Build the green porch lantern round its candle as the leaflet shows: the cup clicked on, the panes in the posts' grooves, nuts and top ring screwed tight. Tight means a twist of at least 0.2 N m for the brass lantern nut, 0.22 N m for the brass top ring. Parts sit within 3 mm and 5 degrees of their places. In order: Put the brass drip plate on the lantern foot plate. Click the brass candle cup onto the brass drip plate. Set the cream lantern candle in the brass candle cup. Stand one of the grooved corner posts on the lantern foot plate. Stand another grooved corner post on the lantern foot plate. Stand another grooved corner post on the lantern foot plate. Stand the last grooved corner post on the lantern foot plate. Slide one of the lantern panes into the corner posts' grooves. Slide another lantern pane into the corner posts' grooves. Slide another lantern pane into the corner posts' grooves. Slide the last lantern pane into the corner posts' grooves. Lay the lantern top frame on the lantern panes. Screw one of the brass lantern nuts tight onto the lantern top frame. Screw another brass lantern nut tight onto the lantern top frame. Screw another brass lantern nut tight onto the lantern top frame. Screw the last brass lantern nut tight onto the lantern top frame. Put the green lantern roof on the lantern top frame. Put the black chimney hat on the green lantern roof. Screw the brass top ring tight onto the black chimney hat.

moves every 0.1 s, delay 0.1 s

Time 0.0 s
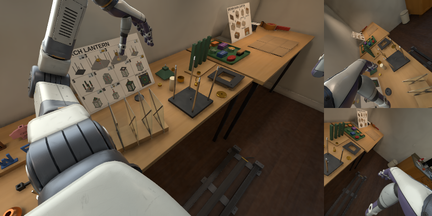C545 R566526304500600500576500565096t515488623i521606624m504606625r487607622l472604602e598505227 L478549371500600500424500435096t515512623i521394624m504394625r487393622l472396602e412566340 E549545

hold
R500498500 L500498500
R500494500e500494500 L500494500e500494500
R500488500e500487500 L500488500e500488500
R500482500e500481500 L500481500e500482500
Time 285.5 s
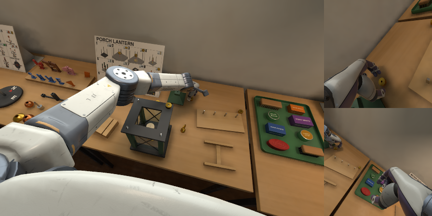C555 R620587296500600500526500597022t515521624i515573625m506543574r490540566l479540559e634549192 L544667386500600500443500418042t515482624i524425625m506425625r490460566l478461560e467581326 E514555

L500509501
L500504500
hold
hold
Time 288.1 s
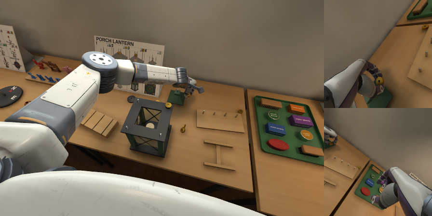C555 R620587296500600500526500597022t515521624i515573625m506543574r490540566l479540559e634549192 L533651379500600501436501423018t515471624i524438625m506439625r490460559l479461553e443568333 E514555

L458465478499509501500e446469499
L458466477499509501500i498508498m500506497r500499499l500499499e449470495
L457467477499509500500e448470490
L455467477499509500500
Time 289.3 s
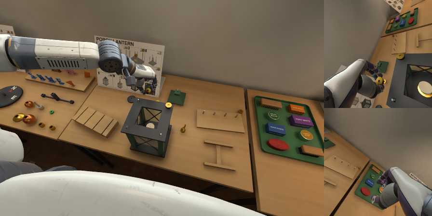C555 R620587296500600500526500597022t515521624i515573625m506543574r490540566l479540559e634549192 L480612350500600501413501451017t515471624i524438626m506439625r490458556l478458551e383543307 E514555

L485507485
L494509493
L498504498499501501500
hold
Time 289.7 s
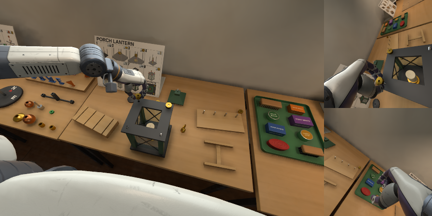C555 R620587296500600500526500597022t515521624i515573625m506543574r490540566l479540559e634549192 L474613344500600500411500455017t515471624i524438626m506439625r490458556l478458551e379545303 E514555

hold
hold
hold
L501500500
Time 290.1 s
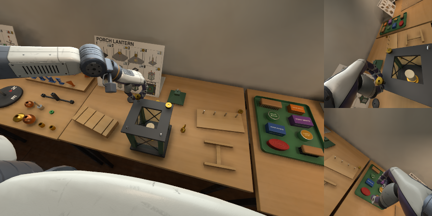C555 R620587296500600500526500597022t515521624i515573625m506543574r490540566l479540559e634549192 L474614344500600499410500456017t515471624i524438626m506439625r490458556l478458551e379545303 E514555

L501501499
L500502499
L500503499
L500503500
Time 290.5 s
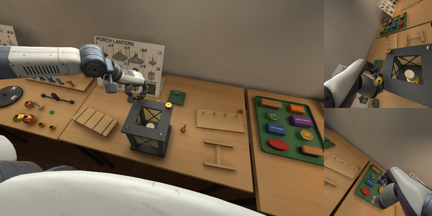C555 R620587296500600500526500597022t515521624i515573625m506543574r490540566l479540559e634549192 L474614344500600499410499456017t515471624i524438626m506439625r490458556l478458551e379545303 E514555

L500504500
L500504500
L500504500
L500504500
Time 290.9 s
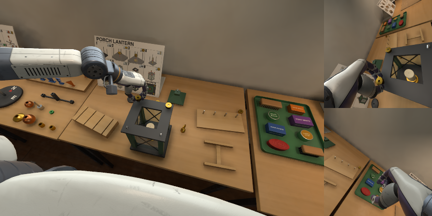C555 R620587296500600500526500597022t515521624i515573625m506543574r490540566l479540559e634549192 L474616344500600499410499456017t515471624i524438626m506439625r490458556l478458551e379545303 E514555

L500505500
L500504500
hold
L500500500
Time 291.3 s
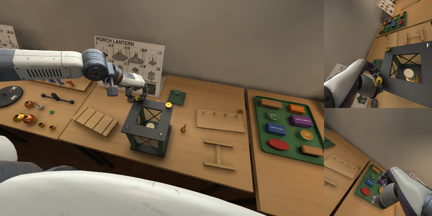C555 R620587296500600500526500597022t515521624i515573625m506543574r490540566l479540559e634549192 L474617344500600499410500456017t515471624i524439626m506439624r490458556l478458551e380546304 E514555

hold
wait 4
L500501500500514500500t500491498i499505498m500503499
L500501500500527500500t500499500i500501500m500501500
L500501501500535500500t500501500i500499500m500499500e506514509
